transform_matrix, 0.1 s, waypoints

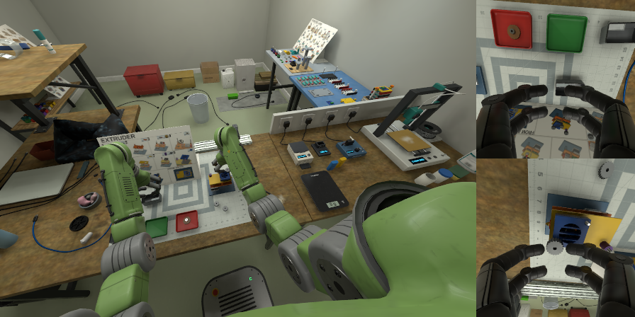R 596 -108 110, 16 1 -99, -8 100 0, 28, tips 18 -22 131, 18 22 131, -18 22 130, -18 -21 130. L 543 250 139, 0 -4 -100, 2 100 -4, 22, tips 18 19 131, 18 -19 131, -18 -19 131, -18 19 131. Base. Camera 108 -22 789, 60 -19 -78, -29 -96 0
right matrix: -0.983 -0.084 0.163 0.596 -0.083 0.996 0.013 -0.108 -0.164 -0.001 -0.986 0.110; gripper: 0.028; thumb: 0.018 -0.022 0.131; index: 0.018 0.022 0.131; middle: -0.018 0.022 0.130; ring: -0.018 -0.021 0.130
left matrix: -1.000 0.020 0.000 0.543 0.020 0.999 -0.036 0.250 -0.001 -0.036 -0.999 0.139; gripper: 0.022; thumb: 0.018 0.019 0.131; index: 0.018 -0.019 0.131; middle: -0.018 -0.019 0.131; ring: -0.018 0.019 0.131
base: 0.000 0.000 0.000

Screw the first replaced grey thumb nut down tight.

right matrix: -0.668 -0.736 0.110 0.591 -0.727 0.677 0.118 -0.097 -0.162 -0.001 -0.987 0.110; gripper: 0.029; thumb: 0.018 -0.022 0.130; ring: -0.018 -0.022 0.130
left matrix: -1.000 0.019 -0.004 0.543 0.019 0.999 -0.034 0.251 0.003 -0.034 -0.999 0.139
